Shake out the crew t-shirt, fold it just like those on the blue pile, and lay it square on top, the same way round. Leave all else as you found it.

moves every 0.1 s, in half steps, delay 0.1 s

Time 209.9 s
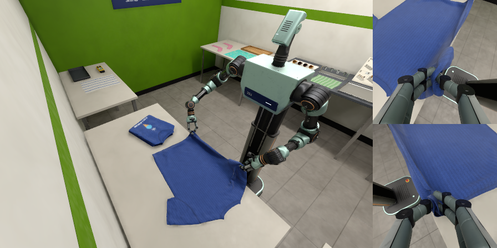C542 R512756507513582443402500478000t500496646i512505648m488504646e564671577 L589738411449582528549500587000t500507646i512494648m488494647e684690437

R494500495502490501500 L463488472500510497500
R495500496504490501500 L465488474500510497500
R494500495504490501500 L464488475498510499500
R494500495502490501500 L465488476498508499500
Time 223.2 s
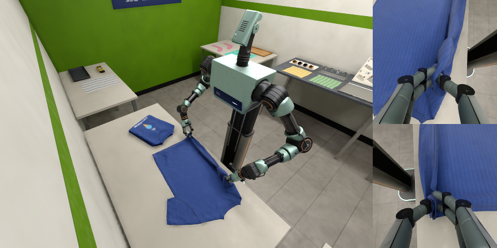C542 R504761503528587458417500444000t500496645i512505648m488504646e540676577 L565750396469588535575500566000t500507646i512494648m488494647e652680411

R489506494500494500500 L468524479498510499500
R489508494500494500500 L468524479498508499500
R491508496502492501500 L470526480500510500500
R492510494502490501500 L474530481500510500500
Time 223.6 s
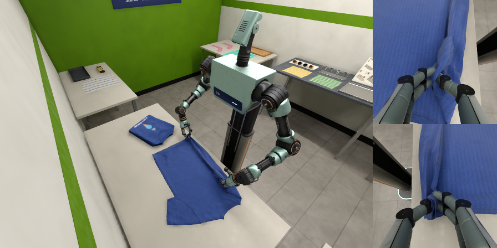C542 R502762502529587459419500441000t500496645i512505648m488504646e539678575 L559755392471588537579500561000t500507646i512494648m488494647e643686412

R492514494500488500500 L476536482500512500500
R490516493500488500500 L476540485500512500500
R491516496500490500500 L480538487498512499500
R495508496500494500500 L488524493
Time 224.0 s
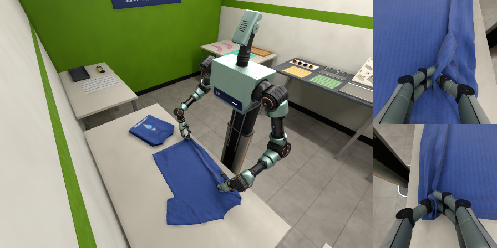C542 R500765501532587462424500435000t500496645i512505648m488504646e538682570 L554763389474588540584500554000t500507646i512494648m488494647e632691412

hold
R502498501
hold
hold
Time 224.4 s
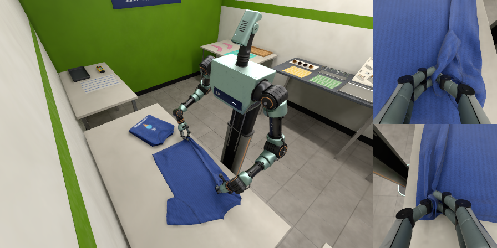C542 R500766501533587463425500434000t500496645i512505648m488504646e537683568 L553765388476589540585500553000t500507646i512494648m488494647e628692412

hold
hold
L499498502
L499498502
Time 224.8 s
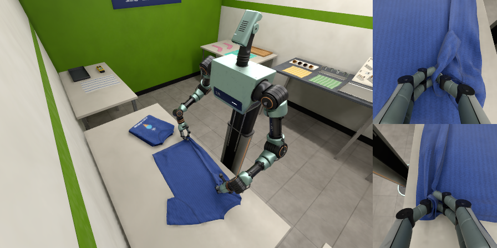C542 R500766501533587463425500434000t500496645i512505648m488504646e537683568 L553765388476589539585500553000t500507646i512494648m488494647e628692412

hold
hold
hold
R503496502 L512482507497502500500
R506494502 L525464514496502499500
